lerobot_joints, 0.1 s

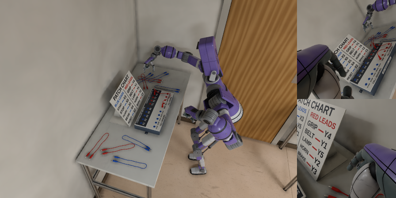R joints 84 63 -44 61 106 -73 -15, 566 -407 179, -11 46 -88, 97 22 0, 47, tips 15 4 123, 15 90 124, 6 43 75, -10 40 66. L joints 148 103 -73 106 134 -97 -27, 285 381 419, 16 -21 -96, -59 76 -27, 11, tips 17 -28 107, 17 -66 108, 7 -44 74, -10 -40 66. Torso joints 445. Base. Camera 499 1285 1466, 3 -71 -70, -100 -4 -1
{"right_j1.pos": 84.4, "right_j2.pos": 62.9, "right_j3.pos": -44.2, "right_j4.pos": 61.1, "right_j5.pos": 106.0, "right_j6.pos": -72.6, "right_j7.pos": -15.0, "right_grip.pos": 49, "right_thumb_x.pos": 15.1, "right_thumb_y.pos": 4.2, "right_thumb_z.pos": 123.4, "right_index_x.pos": 15.0, "right_index_y.pos": 89.6, "right_index_z.pos": 124.1, "right_middle_x.pos": 5.9, "right_middle_y.pos": 43.5, "right_middle_z.pos": 74.7, "right_ring_x.pos": -10.2, "right_ring_y.pos": 40.0, "right_ring_z.pos": 66.4, "left_j1.pos": 148.5, "left_j2.pos": 102.6, "left_j3.pos": -72.7, "left_j4.pos": 106.3, "left_j5.pos": 133.7, "left_j6.pos": -96.7, "left_j7.pos": -27.3, "left_grip.pos": 12, "left_thumb_x.pos": 17.1, "left_thumb_y.pos": -28.4, "left_thumb_z.pos": 106.6, "left_index_x.pos": 17.5, "left_index_y.pos": -65.5, "left_index_z.pos": 108.1, "left_middle_x.pos": 6.7, "left_middle_y.pos": -43.7, "left_middle_z.pos": 74.2, "left_ring_x.pos": -10.4, "left_ring_y.pos": -39.9, "left_ring_z.pos": 65.7, "t1.pos": 444.8, "forward.pos": 0.0, "left.pos": 0.0, "turn_left.pos": 0.0}

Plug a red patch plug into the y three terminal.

{"right_j1.pos": 78.9, "right_j2.pos": 61.5, "right_j3.pos": -43.5, "right_j4.pos": 59.8, "right_j5.pos": 107.0, "right_j6.pos": -68.4, "right_j7.pos": -18.7, "right_grip.pos": 49, "right_thumb_x.pos": 15.6, "right_thumb_y.pos": 4.5, "right_thumb_z.pos": 123.2, "right_index_x.pos": 15.1, "right_index_y.pos": 89.9, "right_index_z.pos": 124.2, "right_middle_x.pos": 5.9, "right_middle_y.pos": 43.5, "right_middle_z.pos": 74.8, "right_ring_x.pos": -10.3, "right_ring_y.pos": 40.0, "right_ring_z.pos": 66.5, "left_j1.pos": 148.5, "left_j2.pos": 102.5, "left_j3.pos": -72.8, "left_j4.pos": 106.3, "left_j5.pos": 133.7, "left_j6.pos": -96.7, "left_j7.pos": -27.3, "left_grip.pos": 12, "left_thumb_x.pos": 16.4, "left_thumb_y.pos": -29.0, "left_thumb_z.pos": 106.6, "left_index_x.pos": 17.5, "left_index_y.pos": -65.5, "left_index_z.pos": 108.1, "left_middle_x.pos": 6.7, "left_middle_y.pos": -43.8, "left_middle_z.pos": 74.3, "left_ring_x.pos": -10.4, "left_ring_y.pos": -40.7, "left_ring_z.pos": 65.2, "t1.pos": 444.7, "forward.pos": 0.0, "left.pos": 0.2, "turn_left.pos": 0.0}
